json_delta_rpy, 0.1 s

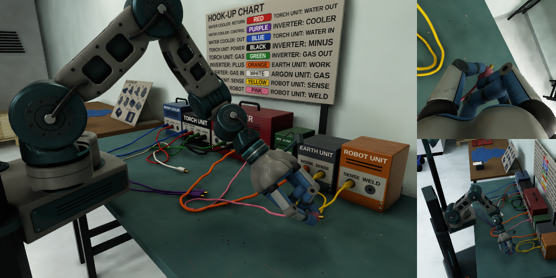R 246 -540 76, 0 -74 -67, -100 -1 1, 11, tips 0 -16 158, -13 0 129, 0 15 156, 23 0 97. Base. Camera -284 -629 391, 81 52 -28, 53 -84 -2

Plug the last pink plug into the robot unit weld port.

{"arm": {"position": {"x": 2.9, "y": -15.9, "z": 3.9}, "rotation": {"roll": 0.2, "pitch": -0.2, "yaw": 5.3}, "grip": 0.00}}
